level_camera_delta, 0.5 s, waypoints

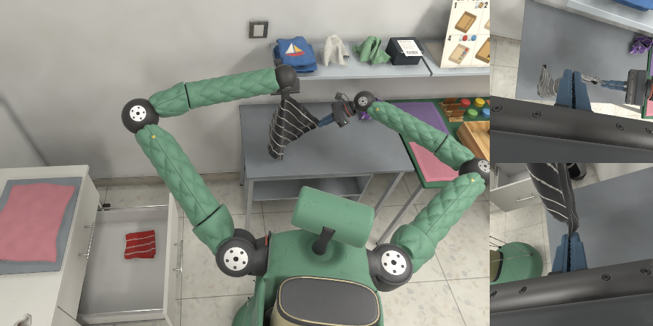R 376 1161 1123, -77 63 -4, -5 0 100, 2. L 192 971 1104, 15 82 55, 99 -17 -2, 2. Base. Camera 2120, 2 79 61, 100 -3 0

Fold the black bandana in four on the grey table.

R514469512501500470498 L471519508492505491498 B500500500
